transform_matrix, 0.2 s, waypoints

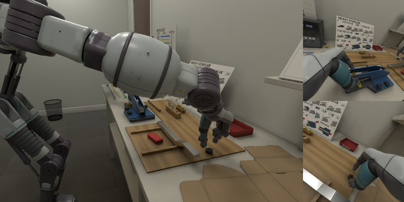R 820 -590 59, -7 20 -98, 94 34 0, 19, tips 21 31 154, 23 86 155, 8 54 93. L 560 -3 103, 11 -69 -71, -99 -16 0, 17, tips 21 -32 153, 23 -84 154, 9 -55 93. Camera 534 -1143 385, 14 95 -30, 99 -14 0
right matrix: -0.335 0.940 -0.071 0.820 0.919 0.342 0.197 -0.590 0.209 0.001 -0.978 0.059; gripper: 0.019; thumb: 0.021 0.031 0.154; index: 0.023 0.086 0.155; middle: 0.008 0.054 0.093
left matrix: 0.118 -0.986 0.114 0.560 -0.702 -0.164 -0.693 -0.003 0.703 0.001 -0.712 0.103; gripper: 0.017; thumb: 0.021 -0.032 0.153; index: 0.023 -0.084 0.154; middle: 0.009 -0.055 0.093

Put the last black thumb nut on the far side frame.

right matrix: -0.335 0.940 -0.070 0.820 0.919 0.342 0.194 -0.588 0.206 0.001 -0.979 0.050; thumb: 0.021 0.030 0.154; index: 0.022 0.086 0.155
left matrix: 0.117 -0.986 0.115 0.560 -0.701 -0.164 -0.694 -0.003 0.703 0.001 -0.711 0.103; thumb: 0.021 -0.031 0.153; index: 0.023 -0.084 0.155
